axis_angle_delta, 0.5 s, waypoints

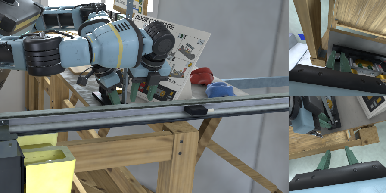R 594 -198 108, -18 33 -93, 88 48 0, 45. L 511 -97 38, 34 18 -92, -48 88 0, 17. Base. Camera 674 -1553 555, -5 95 -31, 99 8 8

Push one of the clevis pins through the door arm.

right position: 0.0 0.0 0.0
left position: -0.2 -0.1 0.0; rotation: 0.59 0.76 0.25 0.4; gripper: 0.0
base: 0.0 0.0 0.0
